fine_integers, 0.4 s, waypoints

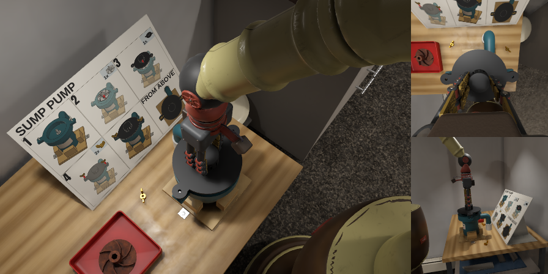R 459 155 212, 0 0 -100, 26 -97 0, 50. Camera 208 336 942, 36 -25 -90, -59 -81 -1
45864,15466,21241,-31143,-4070,61,4996

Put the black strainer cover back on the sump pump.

45883,15414,21000,-31140,-4071,51,3636
